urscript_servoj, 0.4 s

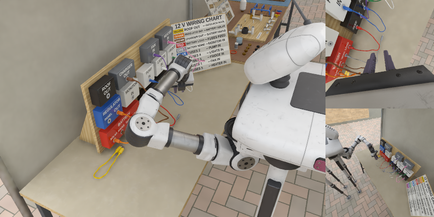R joints -34 108 70 122 82 73 141, 613 -286 274, 27 -41 -87, -82 -57 1, 24. Torso joints 662. Base. Camera 116 751 1051, 39 -69 -61, -88 -46 -4
servoj([-0.5929, 1.8763, 1.2215, 2.1359, 1.4333, 1.2758, 2.4551])
rq_move(200)
set_torso([0.662])
set_base([0.000, 0.000, 0.0000])

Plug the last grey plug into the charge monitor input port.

servoj([-0.4546, 1.9156, 1.4636, 2.0347, 1.4128, 1.0831, 2.5667])
set_base([0.000, 0.000, 0.0002])
